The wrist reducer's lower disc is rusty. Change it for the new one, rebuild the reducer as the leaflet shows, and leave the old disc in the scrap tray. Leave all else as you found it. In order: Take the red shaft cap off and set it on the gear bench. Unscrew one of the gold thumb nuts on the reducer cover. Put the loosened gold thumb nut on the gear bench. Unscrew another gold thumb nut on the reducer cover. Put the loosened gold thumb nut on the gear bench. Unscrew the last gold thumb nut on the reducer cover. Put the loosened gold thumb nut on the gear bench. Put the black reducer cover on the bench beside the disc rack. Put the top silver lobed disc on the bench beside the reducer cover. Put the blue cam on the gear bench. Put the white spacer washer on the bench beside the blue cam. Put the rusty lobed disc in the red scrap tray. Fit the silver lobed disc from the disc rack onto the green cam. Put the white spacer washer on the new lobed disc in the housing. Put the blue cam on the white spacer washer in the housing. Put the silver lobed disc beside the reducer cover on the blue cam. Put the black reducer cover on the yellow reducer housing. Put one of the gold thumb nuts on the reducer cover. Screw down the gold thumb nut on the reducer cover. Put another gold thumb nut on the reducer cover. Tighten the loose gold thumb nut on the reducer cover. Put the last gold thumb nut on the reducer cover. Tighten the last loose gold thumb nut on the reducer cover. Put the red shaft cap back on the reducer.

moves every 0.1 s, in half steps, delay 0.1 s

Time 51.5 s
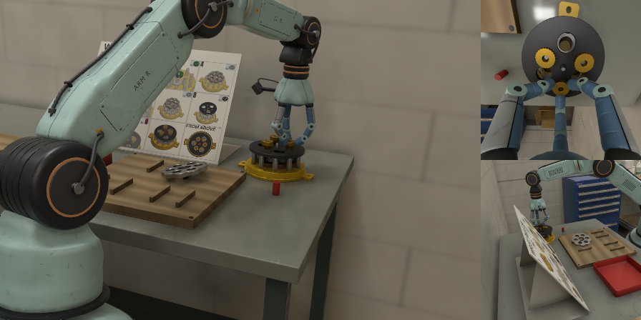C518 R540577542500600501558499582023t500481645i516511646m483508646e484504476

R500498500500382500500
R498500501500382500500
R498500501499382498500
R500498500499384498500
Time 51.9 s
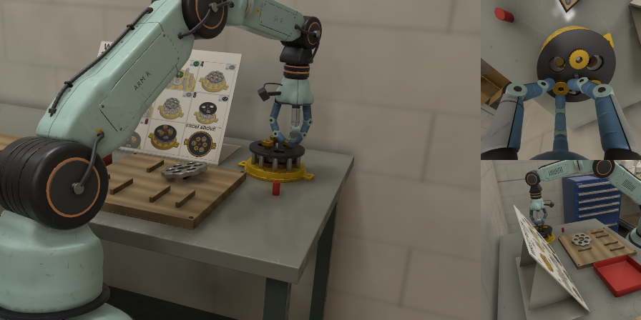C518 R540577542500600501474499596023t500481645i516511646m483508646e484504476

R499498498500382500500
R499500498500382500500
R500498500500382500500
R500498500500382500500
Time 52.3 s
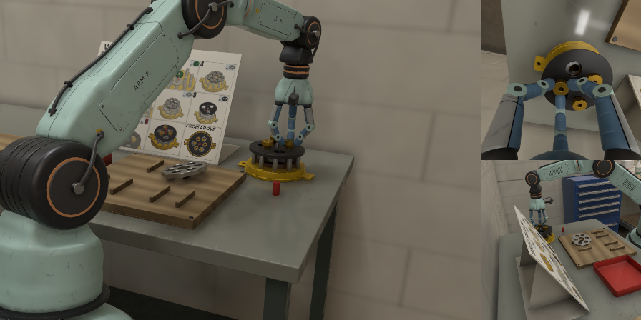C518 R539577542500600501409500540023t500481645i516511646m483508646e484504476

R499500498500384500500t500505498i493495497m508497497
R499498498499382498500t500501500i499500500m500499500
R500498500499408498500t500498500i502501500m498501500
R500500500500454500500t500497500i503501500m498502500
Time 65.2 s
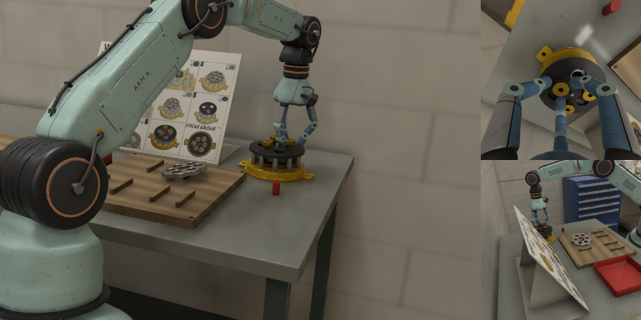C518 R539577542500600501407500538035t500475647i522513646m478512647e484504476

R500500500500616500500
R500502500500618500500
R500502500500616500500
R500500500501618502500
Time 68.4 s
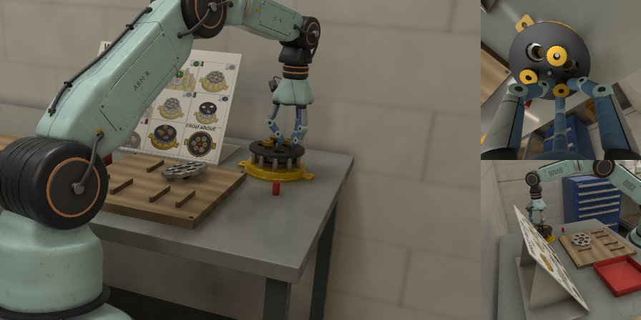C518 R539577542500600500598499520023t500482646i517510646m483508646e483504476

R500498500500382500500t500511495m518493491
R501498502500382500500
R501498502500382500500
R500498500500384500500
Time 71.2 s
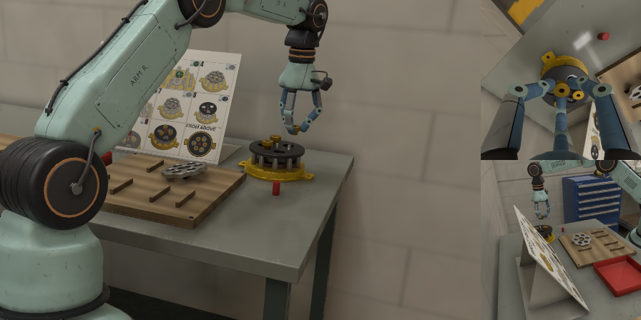C518 R542568534500600501401500515023t500482646i518510646m484509646e482498470

R511522461500600500500
R510520459500602500500
R510520459500604500500
R511520461500602500500
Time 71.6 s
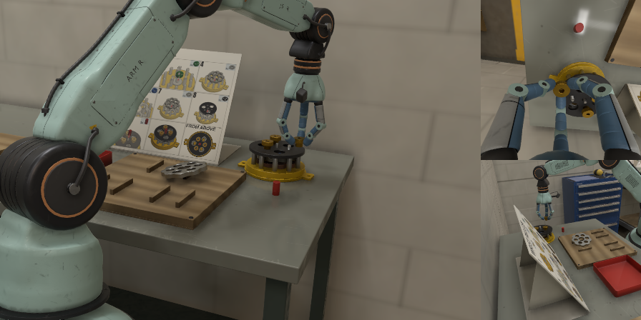C518 R544573525500600501439499579023t500482646i517510646m484509646e482494466

R511520461498600501500
R511520461498602501500
R511522461500602500500
R510524465500602500500
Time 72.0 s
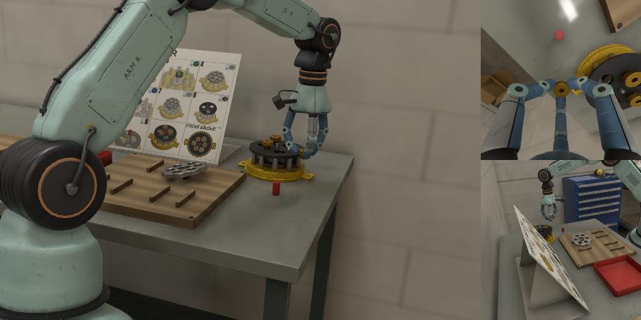C518 R547578516500600501521499598023t500482646i517510646m484509646e482492463

R510526470500592500500
R506534479500558500500
R502538487500520500500
R502542493t500509496i486494493m514493493
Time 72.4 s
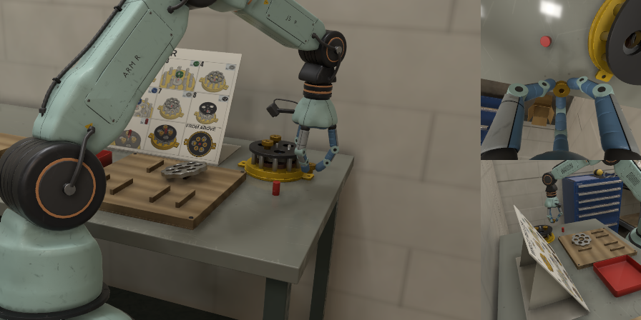C518 R548585511500600501562500579023t500482646i517510646m484509646e483492462

R501542498t500507498i488496495m512495495
R500538500500500500500t500507497
R498528501t500505498i491497496m509496496
R498514501t500501499i498499499m503499499
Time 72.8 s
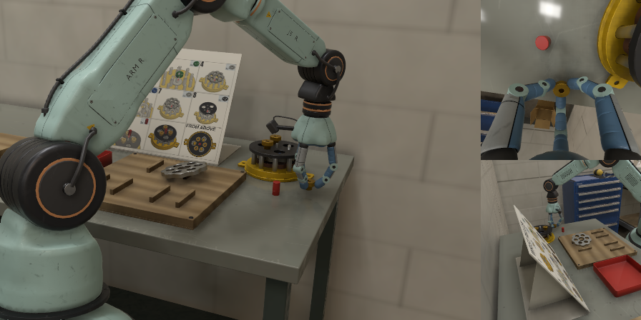C518 R548593510500600501562500579023t500482646i517511646m483510647e485494464

R500504500t500499500i501500500m499500500
Rt500497500i503501500m498501500
Rt500495500i504502500m496503500
Rt500494500i505503500m495503500
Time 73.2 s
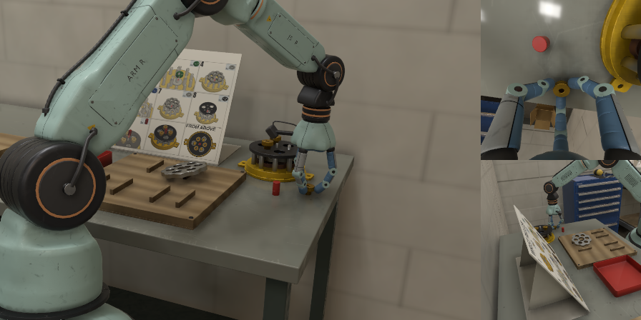C518 R548594510500600501562500579029t500478646i520512646m481511647e485495464

Ri503502500m496502500
hold
hold
hold
R500476500
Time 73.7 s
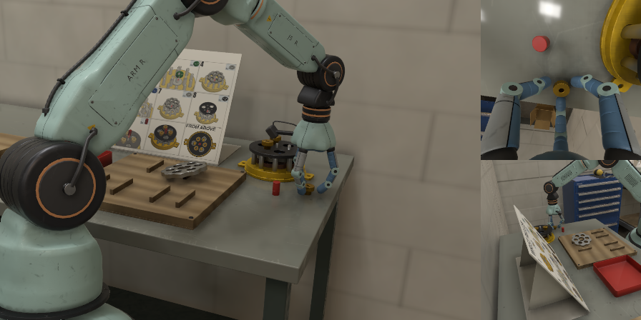C518 R548594510500600501562500579037t500474646i523514646m477513647e485495464

R498452501i499500500m501500500
R497434503t500504499i495497498m506497498
R495430510500508500500t500499500i500499500m501500500
R488446516500544500500t500504499i494496498m506496498
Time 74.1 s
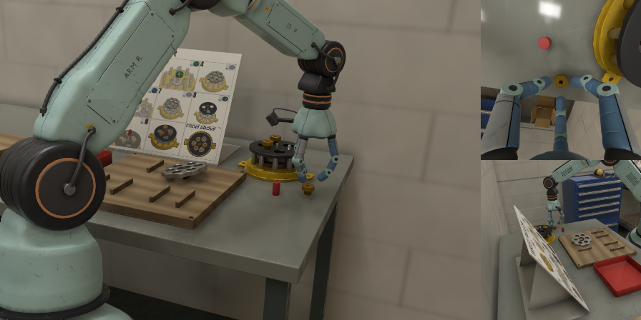C518 R548583511500600501562499578033t500476646i521512646m480512646e482491461

R482466524498580501500t500499501i501501501m498501501
R478480530498596501500
R476484532500598500500
R475484535502598499500
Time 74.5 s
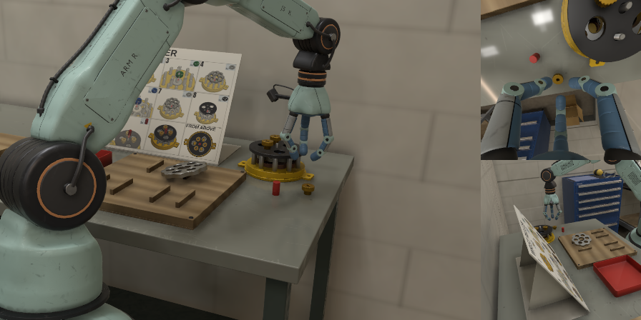C518 R544576516500600500595500530033t500475647i521512646m479512646e479491463

R473484535501600502500
R473486535501600502500i501500500
R473486535500602500500
R474484537500602500500
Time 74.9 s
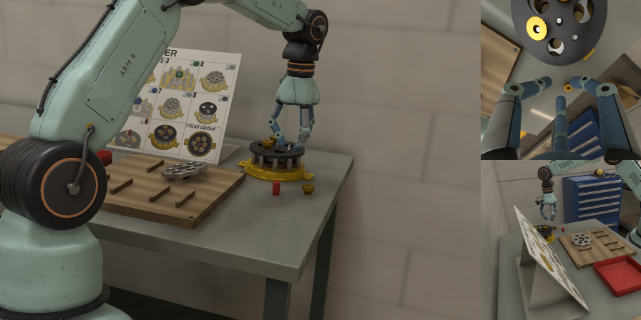C518 R538572524500600500591500458035t500475647i522513646m478512647e477491465

R473484535500600500500
R473484535500600500500
R473484535500600500500
R473486535500598500500
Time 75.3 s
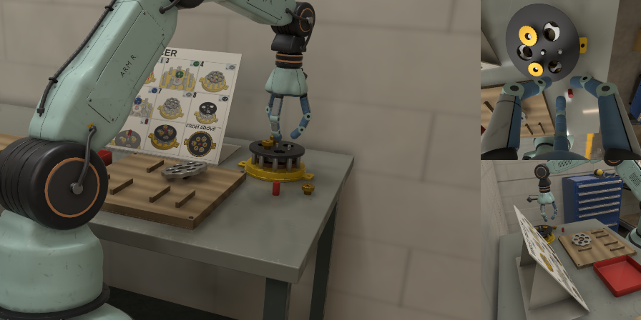C518 R532569532500600500536500407035t500475647i522513646m478512647e476493468

R475488535502598499500
R478498530502588499500
R482508524500572500500
R490518516500544500500
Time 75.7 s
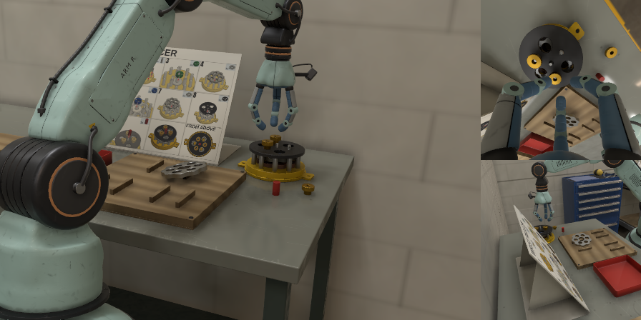C518 R527567539500600501469501405035t500475647i522513646m478512647e474494471

R495522506
R498516501
hold
hold
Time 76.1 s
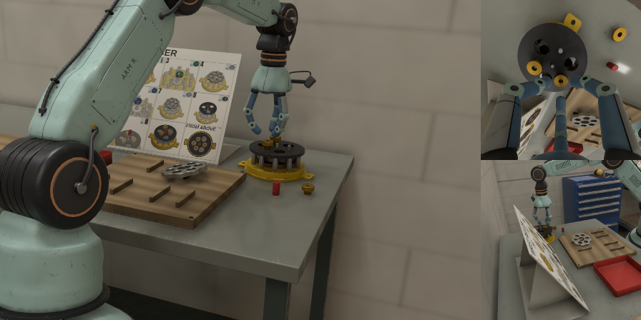C518 R526571541500600500457501410035t500475647i522513646m478512647e474495472

hold
R500514500
R500528500
R500530500
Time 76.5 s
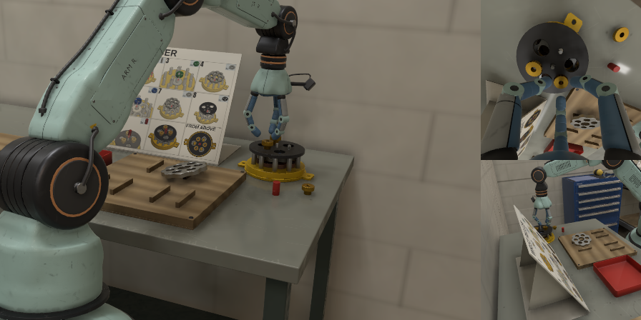C518 R526574541500600501457501410035t500475647i522513646m478512647e475495472

R500526500t500505500i496498500m505497500
R500514500
R500506500t500505500i496498500m505497500
Rt500504500i496498500m504498500
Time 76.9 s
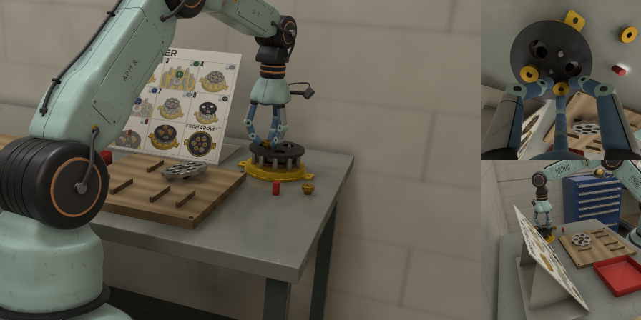C518 R526577541500600501457501410026t500480647i518511647m482510647e475496473

Rt500503499i497498499m504498498
Rt500506497i493496497m508495496
Rt500509495i489494494m512493493
R500500500500492500500
R500500500500452500500
R500500500500408500500
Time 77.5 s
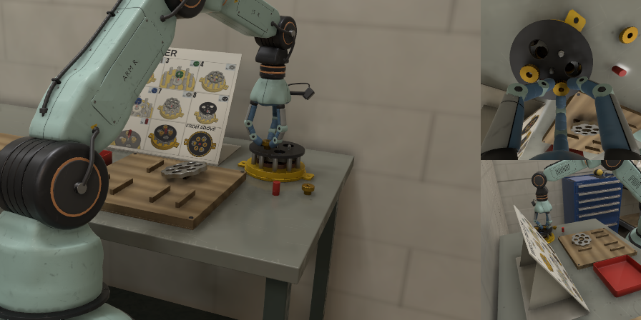C518 R526577541500600501471501404023t500481646i517511646m483509646e475496473

R500500500500384500500t500508497
R500498500500382500500t500509496i490492494m514494493
R500498500500384500500t500511495i488491493m515493492
R500500500500384500500t500512495i487490493m517492492
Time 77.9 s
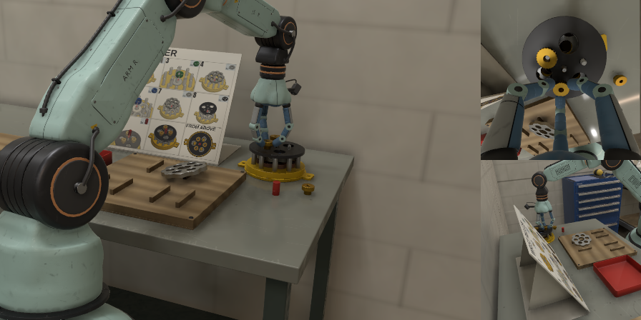C518 R526577540500600501555500416023t500481646i516510646m483509646e475496473

R500500500500382500500
R500500500500382500500
R500500500500384500500
R500500500500384500500
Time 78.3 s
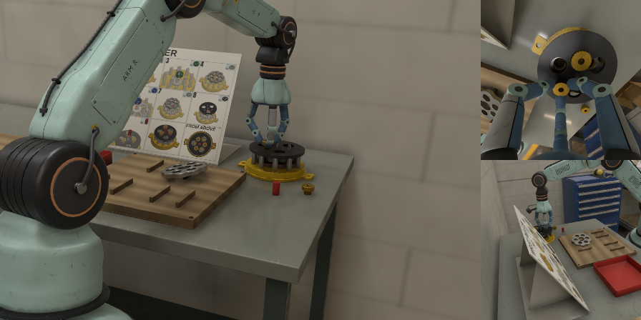C518 R526577540500600501598500480023t500481646i517510646m484509646e475496473

R500500500500384500500
R500500500500380500500
R500500500500382500500
R500500500500382500500
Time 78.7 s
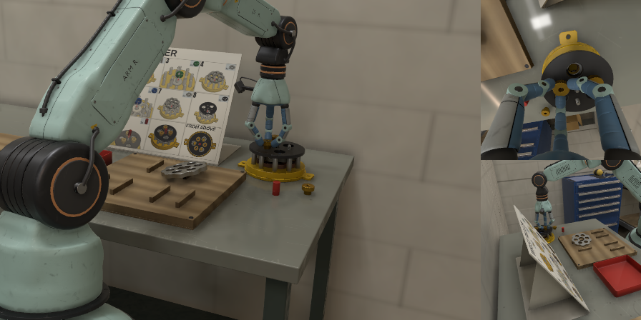C518 R526577540500600501578499562023t500481646i517510646m484509646e475496472

R500500500500380500500
R500500500500380500500
R500500500500384500500
R498500501500384500500i487489492
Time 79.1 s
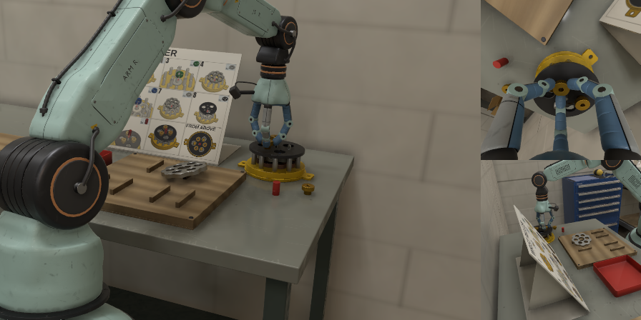C518 R526577540500600501500499600023t500481646i517510646m484509646e475496472

R498500501499384498500
R500500500499382498500
R500500500500382500500
R500500500500382500500
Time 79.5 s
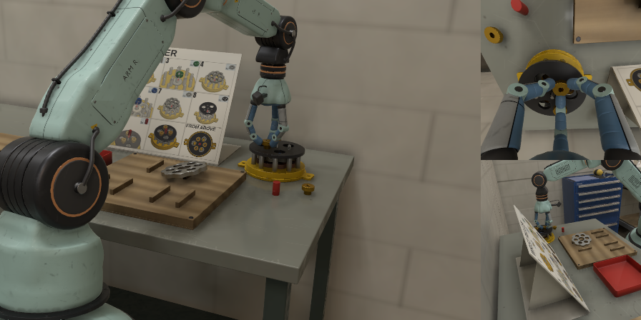C518 R526577541500600501423500564023t500481646i517510646m484509646e475496473

R499500498500380500500
R499498498500380500500t500509496i490492495m512494494
R500498500500382500500t500503498i497497498m505498498
R500498500500392500500t500499500i501501500m499501500
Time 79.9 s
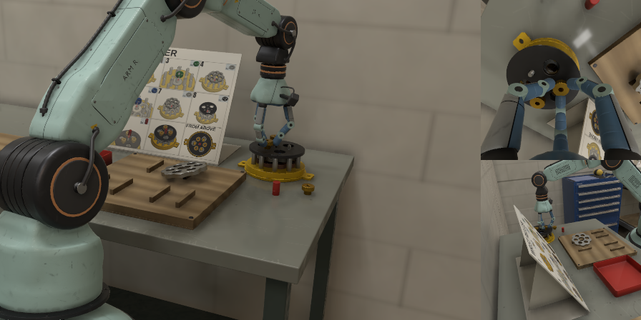C518 R526577541500600501405500470023t500480646i517510646m483509646e475496473

R500498500500430500500t500497500i503502500m497502500
Rt500496500i503502500m497502500
Ri503501500
Ri501500500m497502500
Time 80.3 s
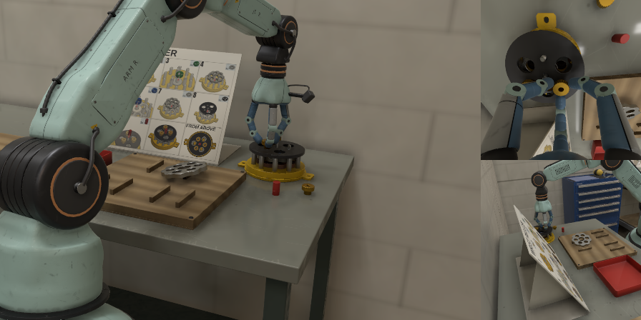C518 R526577541500600500418500442030t500477646i520512646m480511647e475496473

R500500500500508500500t500499500i501500500
R500498500500548500500
R500498500500592500500t500499500
R499500498500614500500
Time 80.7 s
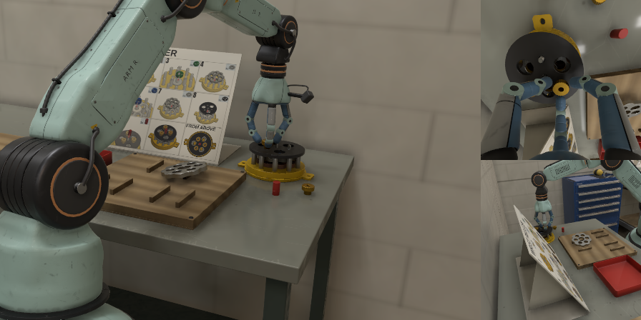C518 R526577541500600501406500465034t500475646i521512646m478512647e475496473

R500500500500616500500i501501500
R500500500500616500500
R500500500500616500500
R500500500500618500500
